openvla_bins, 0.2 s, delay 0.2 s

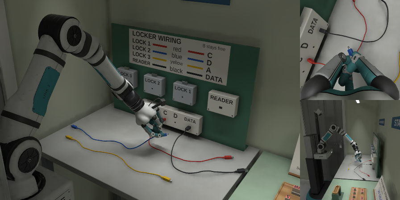R 52 131 1400, 63 69 35, -72 69 -5, 15, tips 0 19 122, -21 6 82, 11 8 142, -11 8 142, 11 13 101. Base. Camera 788, 1 -91 -41

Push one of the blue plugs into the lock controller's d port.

130 123 146 119 92 108 1 128 128 128 128 128 128 128 128 128 128 128 128 128 128 128 128 128 128
